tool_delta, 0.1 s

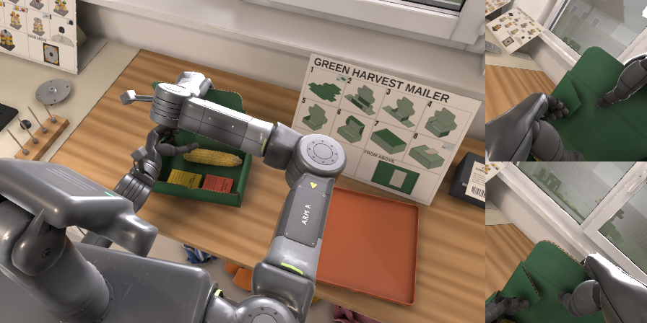R -146 731 680, 5 96 27, 17 -28 95, 0, tips 15 39 123, 21 50 125, 8 50 125, -13 50 121, -28 52 109. L -172 807 636, 80 27 54, 56 0 -83, 68, tips 15 -4 125, 21 -86 125, 4 -89 126, -12 -90 122, -27 -90 109. Base. Camera 1728, -2 83 56, 100 3 0

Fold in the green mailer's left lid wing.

R500499504500500501500t505537478i499481490m497491496r502493497l500499500 L494502488500500500501i501499501m500500500r500500500l500498500 B500500500
